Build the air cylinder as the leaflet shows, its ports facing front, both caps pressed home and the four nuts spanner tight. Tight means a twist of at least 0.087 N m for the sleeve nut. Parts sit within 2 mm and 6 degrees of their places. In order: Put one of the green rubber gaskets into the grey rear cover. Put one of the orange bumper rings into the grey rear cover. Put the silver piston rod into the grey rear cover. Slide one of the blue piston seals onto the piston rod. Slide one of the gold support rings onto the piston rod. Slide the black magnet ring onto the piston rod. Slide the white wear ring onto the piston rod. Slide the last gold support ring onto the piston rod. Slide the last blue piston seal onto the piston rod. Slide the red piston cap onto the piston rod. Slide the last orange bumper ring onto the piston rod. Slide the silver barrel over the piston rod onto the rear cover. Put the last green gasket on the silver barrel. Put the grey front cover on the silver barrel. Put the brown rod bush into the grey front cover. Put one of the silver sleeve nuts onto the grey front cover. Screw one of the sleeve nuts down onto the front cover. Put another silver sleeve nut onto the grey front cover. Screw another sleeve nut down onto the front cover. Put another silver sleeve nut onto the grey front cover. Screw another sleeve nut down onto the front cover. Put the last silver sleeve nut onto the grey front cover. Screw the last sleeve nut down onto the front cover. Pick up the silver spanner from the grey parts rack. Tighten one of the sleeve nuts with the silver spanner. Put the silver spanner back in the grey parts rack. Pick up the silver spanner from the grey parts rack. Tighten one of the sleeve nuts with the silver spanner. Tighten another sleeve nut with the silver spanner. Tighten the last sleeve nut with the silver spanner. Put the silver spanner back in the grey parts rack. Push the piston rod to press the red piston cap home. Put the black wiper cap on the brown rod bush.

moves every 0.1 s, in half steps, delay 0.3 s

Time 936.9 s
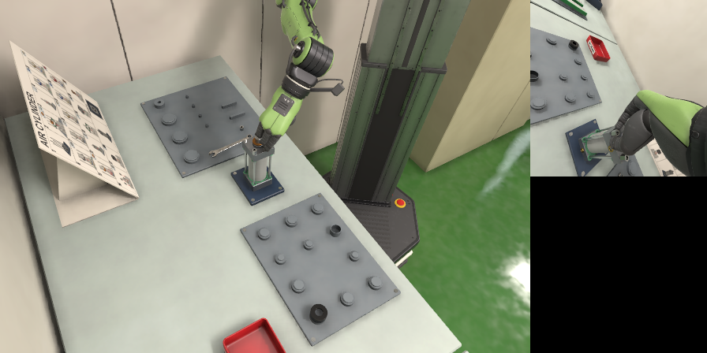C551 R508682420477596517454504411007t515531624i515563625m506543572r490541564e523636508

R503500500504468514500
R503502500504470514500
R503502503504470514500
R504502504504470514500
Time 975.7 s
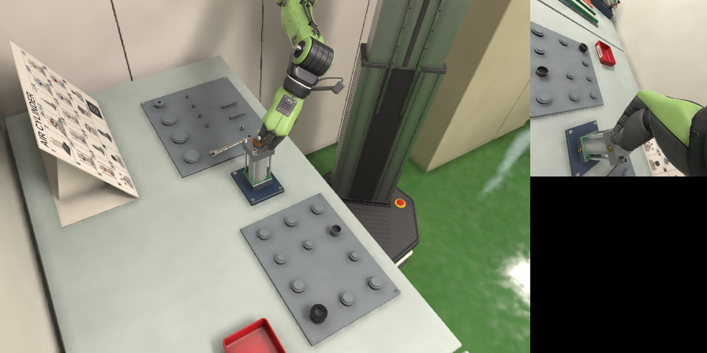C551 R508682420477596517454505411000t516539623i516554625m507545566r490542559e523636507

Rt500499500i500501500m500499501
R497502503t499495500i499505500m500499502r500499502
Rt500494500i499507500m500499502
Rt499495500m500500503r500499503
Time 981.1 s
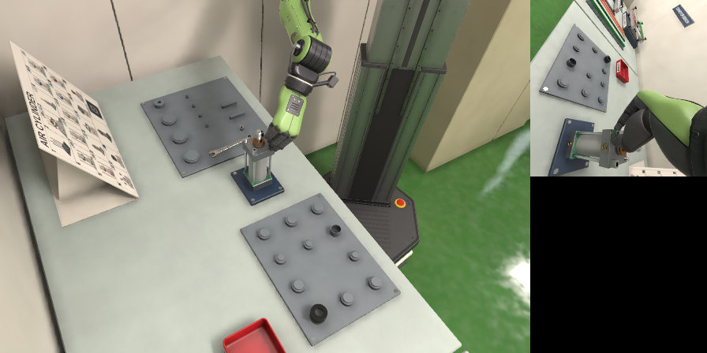C551 R508683420455589507494504400000t514537624i516557624m507543565r490542557e522634514

R496498499498532487500
R496498499495532488500
R496500499495532488500
R497500500497532489500
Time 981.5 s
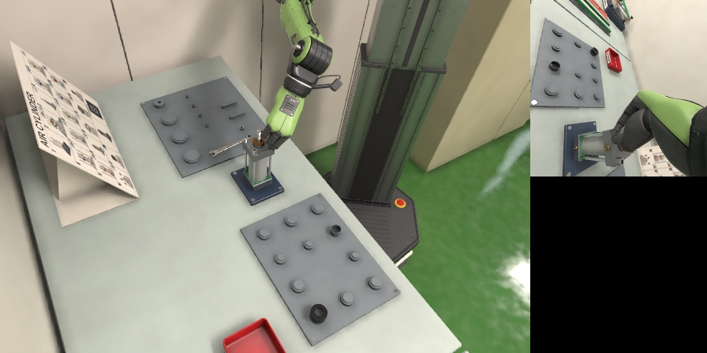C551 R508683420468594515468504405000t515540622i517554623m506545563r490543556e523635509

R499500499498528490500
R499500499498522493500t502507498
R499500499498514496500t501502499i500498499m500500501
Rt501498500i500501500r500500501
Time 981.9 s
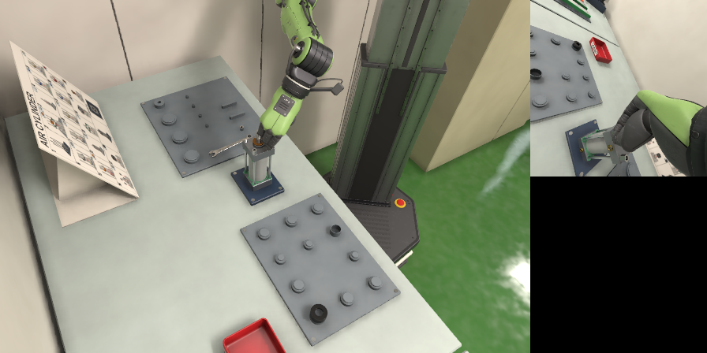C551 R508683420480596518449505414000t514540622i517554623m507546563r490543556e524637506

R499500501500502500500t501497500i500503500m500499501r500499502
Rt500496500i499504500
hold
R500500500t500497501i499503501m500499504r500499503
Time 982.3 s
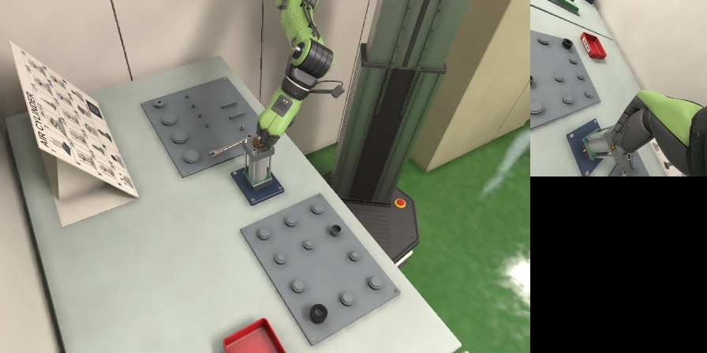C551 R508683420483597518443505418000t514538623i517555623m507546564r490543556e524637505

R501500499500496503500t501497501i500503501m500500506r500499505
R503498500502488504500t501497501i500503501m499500506r500499505
R503500500502478507500t500497501i499503501m499500505r500499504
R503502500502472510500t500498501m499499504r500500503
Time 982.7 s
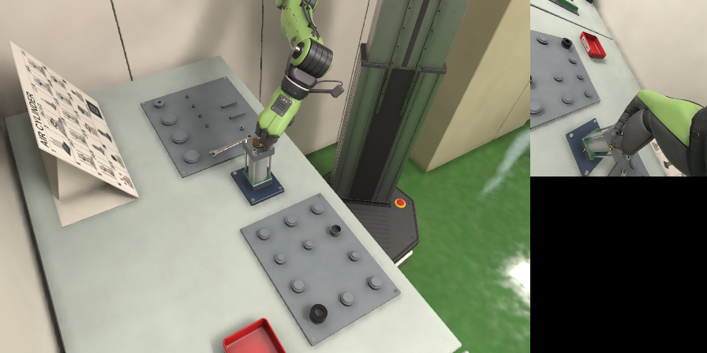C551 R508683420483597518443505418003t514534623i516560624m507544566r490541559e524637505

R504500501503468511500m500500502r500500502
R504500501505468512500m500500502
R506500500505468512500r500500501
R504502501504468514500
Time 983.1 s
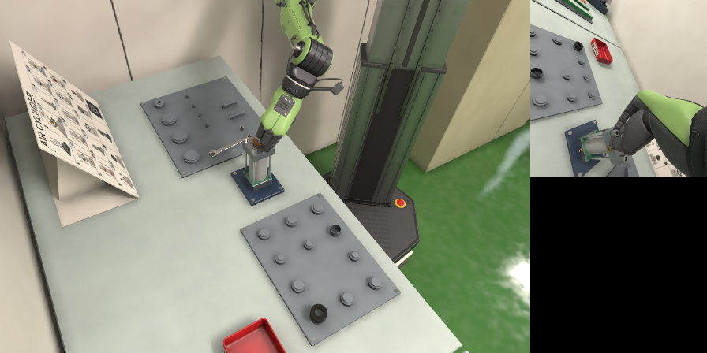C551 R508682420473595516460504409008t515530624i515563625m506544573r490540565e523636508

R504502501502468513500
R504502501504468514500
R503502503504470514500
R503500503504470514500
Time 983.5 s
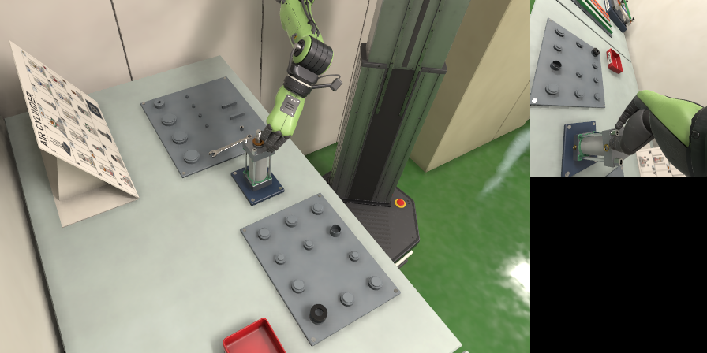C551 R508682420461592511482504402008t515530625i515563625m506544574r490540566e522634512

R504500501504470514500
R504502501502470515500
R504502501502470515500
R503502503502470515500t500502500
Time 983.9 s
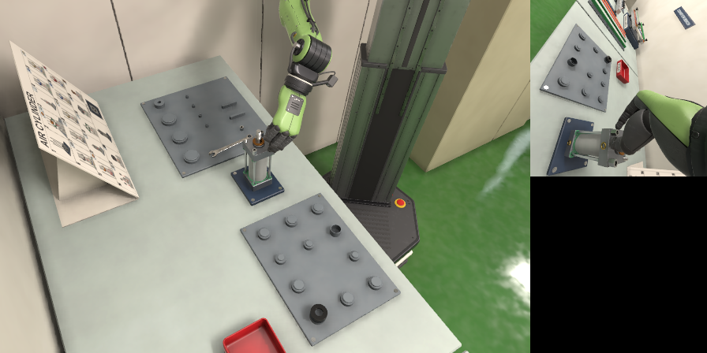C551 R508682420450587504503506400008t515530625i515563625m506544574r490540566e522633515

R503502503502474515500t500503499i500499500
R503502503503480511500t501508498i501494499m500500498r500500499
R501502501502488507500t500502500i500499500m500499500r500499500
Rt501505499i501496499m500500499r500500499
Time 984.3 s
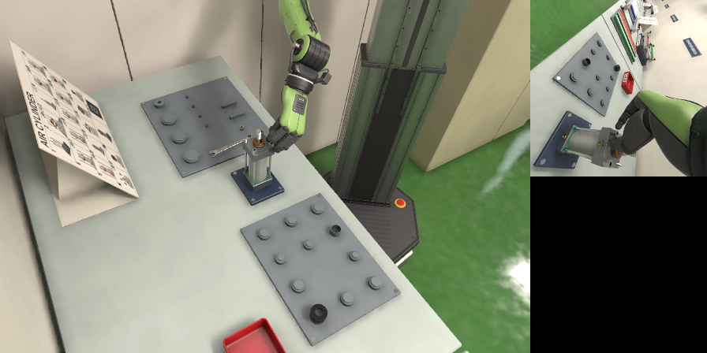C551 R508683420441580494523509403006t515532624i515563625m506544574r490540566e521632518

Rt500497501i500502501m500500501r500500501
hold
Rt500502500i500499500
Rt501509498i501492498m500500498r500500498
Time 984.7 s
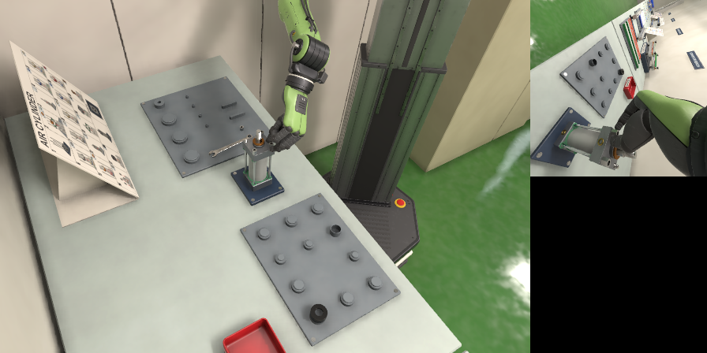C551 R508683420439579491528511405005t515533625i516562626m506543574r490540566e521631519

Rt501514496i502488496m500500497r500500497
Rt500501500i500501500m500500501r500500501
Rt500505499i500497499m500500501r500500501
Rt501509497i501492497m500500498r500501498
Rt501512496i502489497r500500497
Rm500500497r500500497
R501498499500504497500t501512496m500500497r500500497
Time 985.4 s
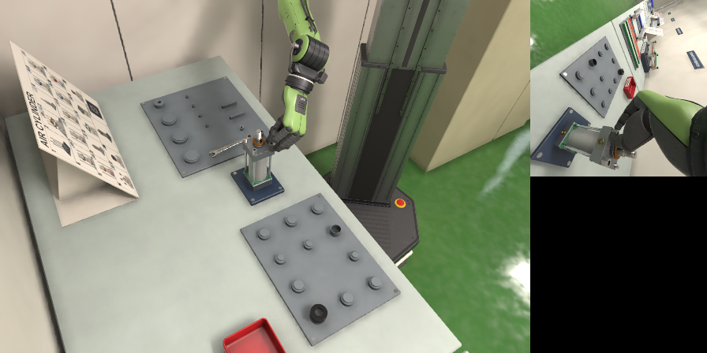C551 R508683420439579491528511405000t515536624i516559625m506543573r490540566e521631518

R501498499500510494500i501490496m500500497
R500498497498518490500m500500497r500500497
R500498497496524486500
R500498497498528485500m500500497r500501497
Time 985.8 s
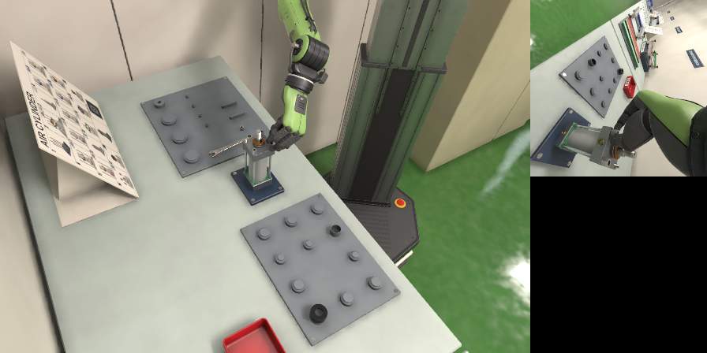C551 R508683420440580493525510404000t515537624i516558625m506544568r490541561e521632518

R498498496498530485500
R497498497498530485500
R499498499496530486500m500501498r500501499
R497498497496530486500
